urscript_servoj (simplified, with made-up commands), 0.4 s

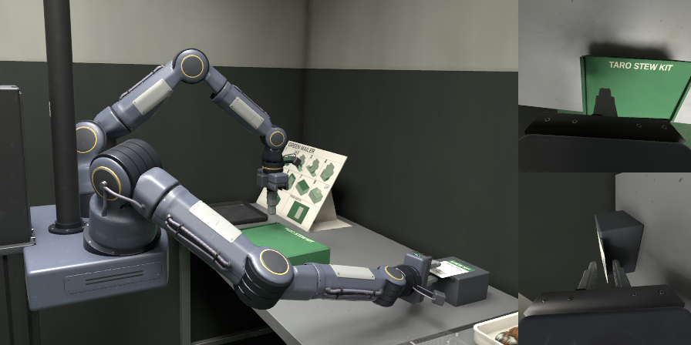R joints 52 106 88 46 -10 17 -21, 777 -356 77, 95 27 -13, -14 2 -99, 30. L joints -27 59 -24 78 1 50 15, 556 78 145, 0 0 -100, 2 -100 0, 0. Torso joints 585. Base. Camera -154 -1162 559, 46 86 -20, 88 -47 2
right: servoj([0.9136, 1.8460, 1.5280, 0.7949, -0.1679, 0.3033, -0.3637])
right: rq_move(186)
left: servoj([-0.4795, 1.0263, -0.4118, 1.3537, 0.0161, 0.8809, 0.2537])
left: rq_move(255)
set_torso([0.585])
set_base([0.000, 0.000, 0.0000])

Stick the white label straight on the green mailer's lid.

right: servoj([0.9147, 1.8449, 1.5250, 0.7998, -0.1672, 0.2998, -0.3608])
right: rq_move(255)
set_base([0.000, 0.000, 0.0003])
